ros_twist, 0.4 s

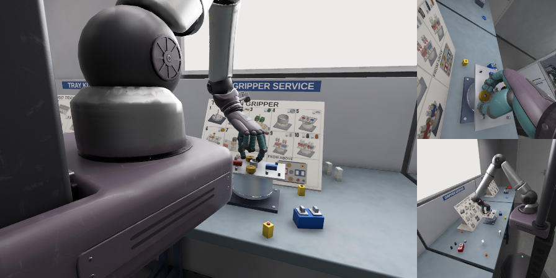R 467 36 111, 0 0 -100, -16 -99 0, 32, tips 16 24 125, 24 70 125, 7 70 125, -10 40 66, -21 39 60. Base. Camera -107 -240 311, 78 58 -23, 60 -80 1

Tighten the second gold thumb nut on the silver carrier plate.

twist: {linear: {x: 0.003, y: -0.003, z: 0.006}, angular: {x: 0.00, y: -0.02, z: 1.69}}
gripper: {position: 0.032}
thumb: {thumb_x: 0.000, thumb_y: 0.000, thumb_z: 0.000}
index: {index_x: 0.000, index_y: 0.000, index_z: 0.000}
middle: {middle_x: 0.000, middle_y: 0.000, middle_z: 0.000}
ring: {ring_x: 0.000, ring_y: 0.000, ring_z: 0.000}
little: {little_x: 0.000, little_y: 0.000, little_z: 0.000}
cmd_vel: {linear: {x: 0.000, y: 0.000}, angular: {z: 0.000}}
